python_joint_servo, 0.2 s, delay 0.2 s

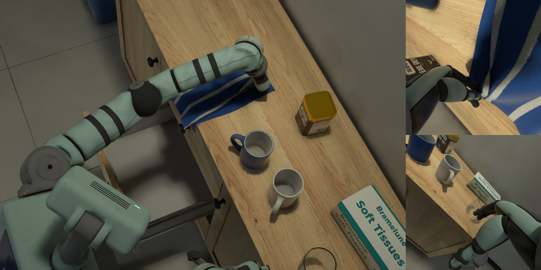R joints 125 83 -68 137 -128 108 -131, 469 -162 951, 0 0 -100, 100 0 0, 81, tips 13 -10 103, 18 89 104, 3 90 105. L joints 95 45 -30 39 85 -93 -68, 800 347 832, 49 52 -70, -12 84 53, 0, tips 12 -42 104, 21 -48 107, 4 -31 101. Torso joints 80. Camera 208 -305 2200, 23 36 -90, 91 -40 8
right.servo_j([2.184, 1.447, -1.182, 2.388, -2.241, 1.877, -2.281])
right.gripper.move(0.081)
right.move_thumb(0.013, -0.010, 0.103)
right.move_index(0.018, 0.089, 0.104)
right.move_middle(0.003, 0.090, 0.105)
left.servo_j([1.657, 0.778, -0.518, 0.673, 1.477, -1.619, -1.185])
left.gripper.move(0.000)
left.move_thumb(0.012, -0.042, 0.104)
left.move_index(0.021, -0.048, 0.107)
left.move_middle(0.004, -0.031, 0.101)
torso.move(0.080)

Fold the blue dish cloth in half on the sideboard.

left.servo_j([1.673, 0.746, -0.527, 0.621, 1.453, -1.582, -1.212])
left.move_thumb(0.013, -0.033, 0.105)
left.move_index(0.018, -0.050, 0.106)
left.move_middle(0.004, -0.051, 0.106)
